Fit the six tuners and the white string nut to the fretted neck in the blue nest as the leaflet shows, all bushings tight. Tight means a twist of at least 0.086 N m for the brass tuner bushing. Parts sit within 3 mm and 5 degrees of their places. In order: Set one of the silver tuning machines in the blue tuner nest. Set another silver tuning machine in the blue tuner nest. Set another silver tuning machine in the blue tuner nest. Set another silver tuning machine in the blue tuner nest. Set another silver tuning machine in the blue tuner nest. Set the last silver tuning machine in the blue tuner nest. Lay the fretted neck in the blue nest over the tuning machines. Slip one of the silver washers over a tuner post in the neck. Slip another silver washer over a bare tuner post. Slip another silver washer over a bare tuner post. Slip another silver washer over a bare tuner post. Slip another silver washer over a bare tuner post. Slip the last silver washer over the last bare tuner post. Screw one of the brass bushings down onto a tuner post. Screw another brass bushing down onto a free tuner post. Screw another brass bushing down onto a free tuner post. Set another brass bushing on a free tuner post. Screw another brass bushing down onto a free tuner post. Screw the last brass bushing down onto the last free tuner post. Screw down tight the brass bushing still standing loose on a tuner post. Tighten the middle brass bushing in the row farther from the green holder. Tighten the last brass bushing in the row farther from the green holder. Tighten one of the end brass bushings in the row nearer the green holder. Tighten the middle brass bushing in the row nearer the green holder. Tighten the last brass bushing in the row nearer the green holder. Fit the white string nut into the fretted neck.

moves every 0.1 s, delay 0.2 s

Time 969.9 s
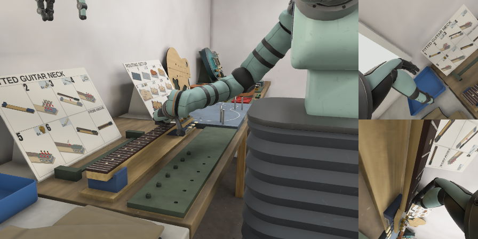C514 R489567513528550582405502532000t508541603i515538603m505538555e556529514 L443486408501600500594499467070t512502605i518420605m503419605e493457332

hold
hold
Rm500499500
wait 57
R502501501t505505498i500498499
Rt505506498i500497499
R502499500t506502499i500501500m500499502
R502497499499500500500t505495502i499506502m500499504
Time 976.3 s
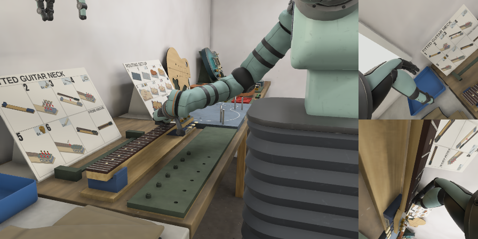C514 R489567513528550582405502532000t508542602i515537603m505538554e556529514 L443486408501600500594499467070t512502605i518420605m503419605e493457332

R501496499498500500500t505484503i498515503m500498507
R501495500496500501500t504488503i498511503m500499507
R502494501493499502500t504483503i498516503m500500502
R503495502490499502500t504493502i498507502m500500502
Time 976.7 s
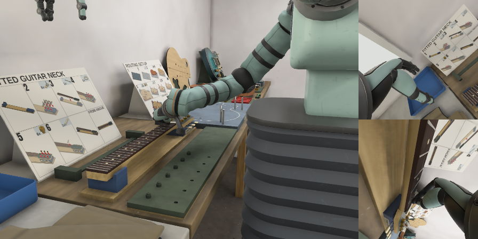C514 R489567513528552580405503532000t509540602i515540603m505536559e556529515 L443486408501600500594499467070t512502605i518420605m503419605e493457332

R503495504488499502500t501491501i499508501
R503496504487498502500t500497500i499503500
R502496504487498503500t500492500i499508500
R502496503487498503500t500499500i500501500
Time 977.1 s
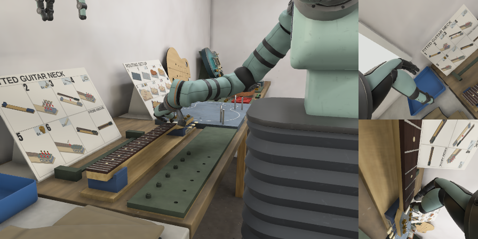C514 R490565513524567570404505528006t512526605i513552605m505536562e560528521 L443486408501600500594499467070t512502605i518420605m503419605e493457332

R503496503487498503500t500494500i500506500e508491518
R503496504487498503500t500498500i500502500
R503496504487498503500t500493500i500508500
R503497504487498503500t501499500i500502500
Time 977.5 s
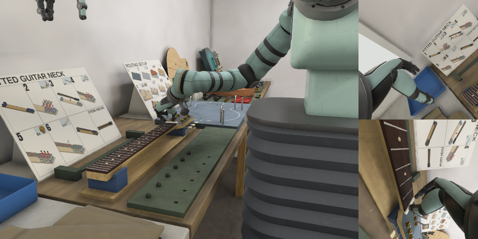C514 R490565514519580557403506525012t512522605i513556605m505536562e564525528 L443486408501600500594499467070t512502605i518420605m503419605e493457332

R503497504487498503500t501494500i500506500
R503498504487497503500t500498500i500501500
R503498504487497503500t500493500i500507500
R503498504487497504500t500498500i500501500
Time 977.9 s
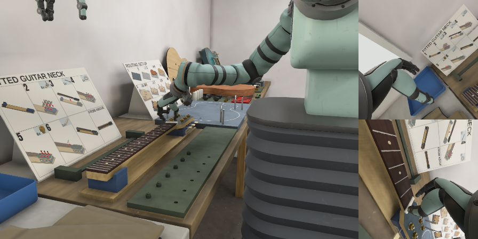C514 R491564514514590541402506520019t513517605i513562605m505536562e569522535 L443486408501600500594499467070t512502605i518420605m503419605e493457332

R503498504487497504500t500493500i500506500
R504498504487497504500t500498500i500501500
R504498504487497504500t500493500i500507500
R503498504487497504500t500499500i500502500
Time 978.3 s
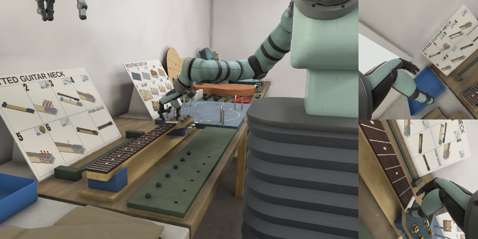C514 R491564516507597523401504514026t513512605i513566605m505536562e576519541 L443486408501600500594499467070t512502605i518420605m503419605e493457332

R503498504489497504500t500494500i500507500
R503499504491497503500t500498500i500502500
R502499502493498502500t500493500i500507500
R502499501496499502500t500489500i500510500
